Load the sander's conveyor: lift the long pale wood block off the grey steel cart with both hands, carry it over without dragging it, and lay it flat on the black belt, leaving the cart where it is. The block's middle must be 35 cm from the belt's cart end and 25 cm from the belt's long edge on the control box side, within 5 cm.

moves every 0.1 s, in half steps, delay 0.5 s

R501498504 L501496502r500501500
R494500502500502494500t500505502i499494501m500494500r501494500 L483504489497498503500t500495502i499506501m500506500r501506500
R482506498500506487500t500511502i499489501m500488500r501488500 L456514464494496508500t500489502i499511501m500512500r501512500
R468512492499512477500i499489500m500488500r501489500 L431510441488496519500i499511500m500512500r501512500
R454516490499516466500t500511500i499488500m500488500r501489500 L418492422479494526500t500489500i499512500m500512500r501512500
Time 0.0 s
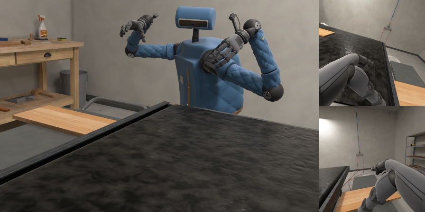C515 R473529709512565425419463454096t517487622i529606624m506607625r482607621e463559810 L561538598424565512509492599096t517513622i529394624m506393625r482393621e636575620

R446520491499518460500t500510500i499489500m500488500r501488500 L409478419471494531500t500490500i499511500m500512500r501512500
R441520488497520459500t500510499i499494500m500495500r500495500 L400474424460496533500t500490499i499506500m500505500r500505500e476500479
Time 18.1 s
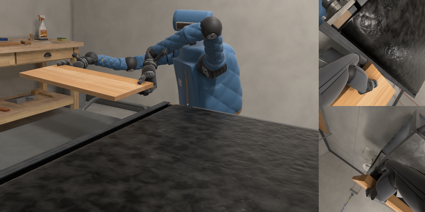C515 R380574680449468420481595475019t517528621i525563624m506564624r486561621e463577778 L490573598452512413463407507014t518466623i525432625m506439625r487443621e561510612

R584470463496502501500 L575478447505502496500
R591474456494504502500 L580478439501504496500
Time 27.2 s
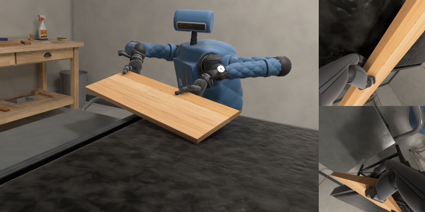C515 R470572634483499401515599496018t517526623i525560625m506561625r486562620e469551756 L527574576412486454510401511017t517454621i527419624m506422625r485427621e643547627

R501496504490476497500e503520484 Lr500499500
R501498504494482496500
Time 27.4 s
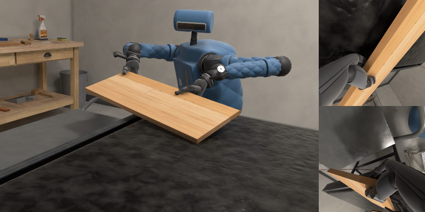C515 R470573633495497400519598496018t517526623i525560625m506561625r486562620e468553758 L527574576412486454510401511017t517454621i527419624m506422625r485426621e643547627

R501492502495488498500
Ri500496499 Lr500503499
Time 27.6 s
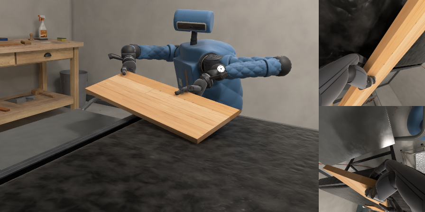C515 R469573634507494400523597496018t517526623i525560624m506561625r486562620e468557759 L527574576412486454510401511017t517454621i527419624m506422625r485427621e643547627

hold
hold
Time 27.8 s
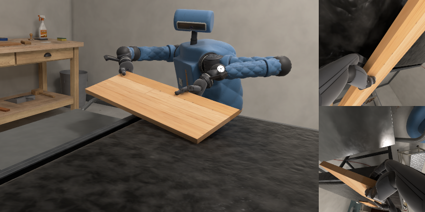C515 R469573634516491402525597495018t517526623i525560625m506561625r486562620e468559758 L527574576412486454510401511017t517454621i527419624m506422625r485427621e643547627

R503492503497498499500e502492489 L503490503496500506500
R503490503496498499500e501490491 L504488505493498511500
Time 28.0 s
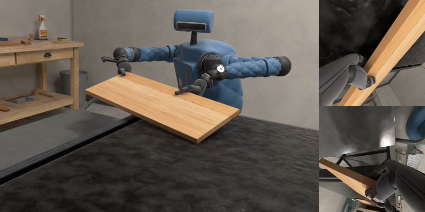C515 R469573634520489403526596495018t517526623i525560625m506561625r486561620e469561757 L527574576412486454510401511017t517454621i527419624m506422625r485426621e643547627

R503486503492500501500 L504482505490498514500
R503484503489500499500 L506476504486500515500t503477488r500501500
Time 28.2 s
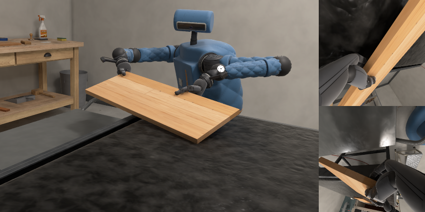C515 R469573634521489403526596495018t517526623i525560625m506561625r486561620e469561757 L527574576412486454510401511017t517454621i527419624m506422625r485427620e643547627

R507482502487498498500 L507468502484500514500
R515482499486498496500e500502494 L514464497484500514500
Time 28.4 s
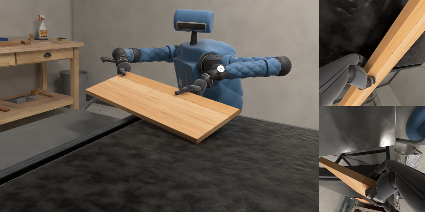C515 R469573634522489403527596495018t517526623i525560625m506561625r486561620e469560757 L527574576412485454511401511017t518454621i527419624m506422625r485427620e643548627

R531484492484498497500 L525466487487500513500t502479488i498522497m500517496r500504500
R547486482483498500500 L538464476491500510500
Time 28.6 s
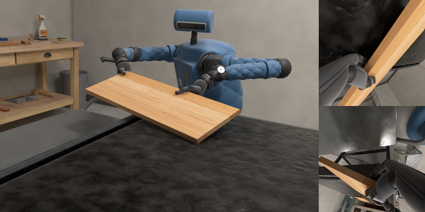C515 R469572634522486403526596492019t517525623i525560625m506561625r486561620e468559758 L527573576413481454514402514018t518454621i527418624m506421624r485427620e644551627

R558490472485498499500 L552470467490502508500
R567492467485498499500 L562478464489502510500t501480489r500502500
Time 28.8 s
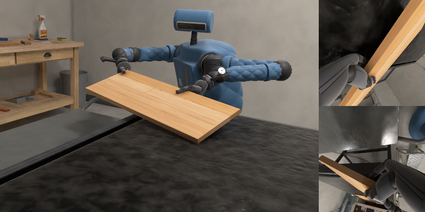C515 R470570633522482404527596489021t517524624i525560625m506561625r486561620e468561758 L528572576414477455517403518019t519453621i527416624m506419624r485426621e645553629

R569494466487498498500 L564482463
R564496470489500498500r500499500 L560482465
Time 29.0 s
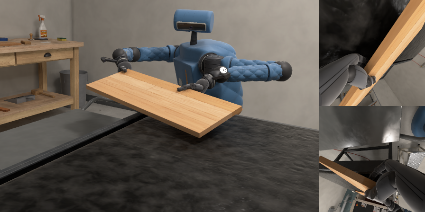C515 R472569632523478405527595484022t517523624i525560625m506562625r486562620e468560758 L530569575414474456519404520019t519453621i527416624m506419624r485426621e646552631

R553496476490500497500 L548484473494502508500
R540494482 L538486481
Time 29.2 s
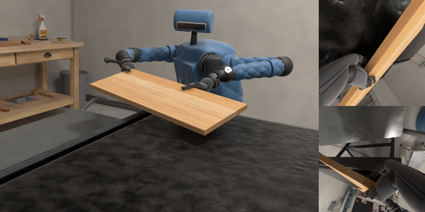C515 R478568629524473407527594480023t517522624i525560625m506562625r486562620e469561756 L536567571414473457519404522019t518453621i527416624m506420624r485426621e647543635

R523494492 L520484491
hold
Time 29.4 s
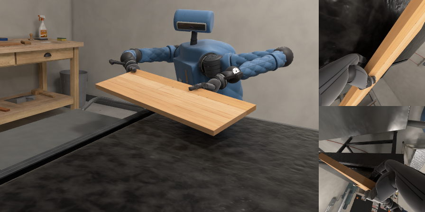C515 R485568625524470408527593477024t517521624i525561625m506563625r486562620e471561752 L543567566414472457520405523019t518453621i527416624m506419624r485426621e646532639

hold
hold
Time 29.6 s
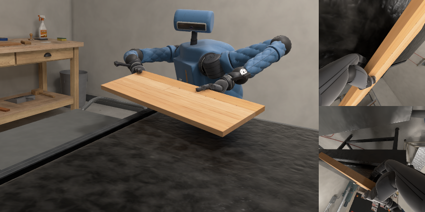C515 R491568621524468408527593475025t517521624i525561625m506563625r486562621e473561749 L548567563413473458519405523019t518453621i527416624m506419624r485426621e642521641

R518494496495500498500 L513486494496500508500
R535496486496502495500 L530486483496500506500e493496492
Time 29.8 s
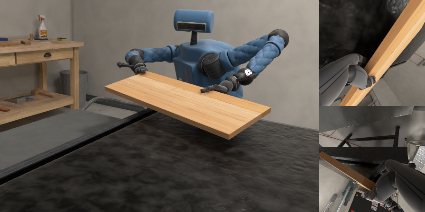C515 R494569620524468409528593474025t517521624i525561625m506563625r486562621e474561748 L551567561413473458519404523019t518453621i527416624m506419624r485426621e640519641

R556500472496502493500 L549490471497500503500e493496492
R571506465494502489500 L562492460498502501500e489498487
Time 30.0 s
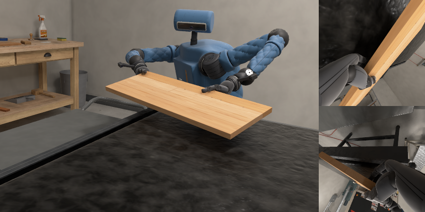C515 R493568620524467409528593474025t517521624i525561625m506563625r486562621e474561748 L551567562413472458519405523019t518453621i527416624m506419624r485426621e640519641

R577512465493502486500 L572494452500502500500e482496479
R574512470490502484500 L574496451499502498500e481498470
